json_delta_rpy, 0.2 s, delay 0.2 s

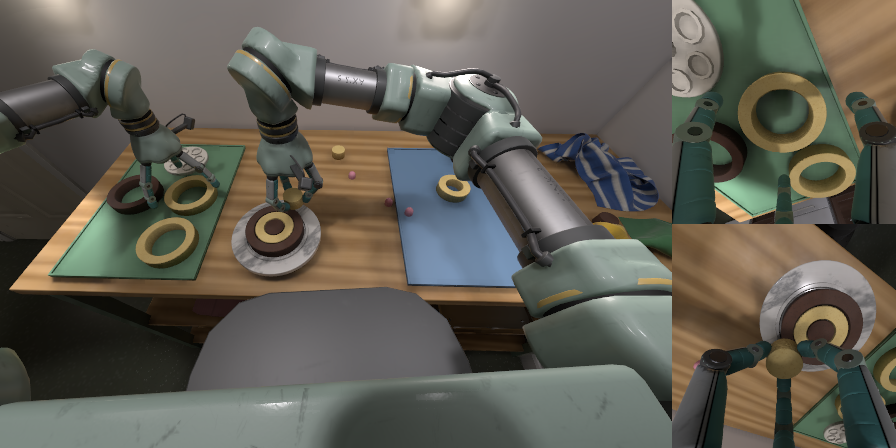R 447 68 128, 0 0 -100, 8 100 0, 35, tips 0 -25 146, 22 13 146, -23 13 146. L 562 358 71, -1 0 -100, -8 -100 0, 142, tips 0 82 146, 71 -41 147, -71 -40 147. Base. Camera 100 -1 509, 58 -3 -81, -5 -100 0

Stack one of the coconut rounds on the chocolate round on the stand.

{"right": {"position": {"x": -3.6, "y": 4.4, "z": -14.2}, "grip": 0.14, "thumb": {"thumb_x": 0.0, "thumb_y": -1.1, "thumb_z": 0.0}, "index": {"index_x": 1.0, "index_y": 1.2, "index_z": 0.1}}, "left": {"position": {"x": 0.4, "y": 0.0, "z": 0.2}}}
